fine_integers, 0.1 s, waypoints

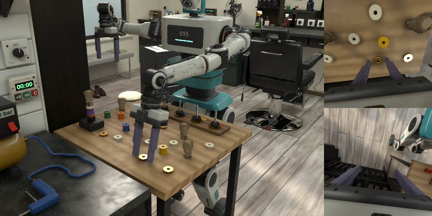R 256 -422 180, 0 0 -100, 0 100 0, 128. L 709 215 16, 23 -1 -97, 5 100 0, 56. Base. Camera 1379 803 542, -74 -56 -37, -61 80 0
25593,-42168,18026,1,31414,1,12800,70857,21453,1560,766,29061,-112,5601,0,0,0

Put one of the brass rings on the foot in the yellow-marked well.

25611,-42130,18001,3,31416,2,12800,70896,21468,1627,756,29067,-113,1601,-100,-1,0
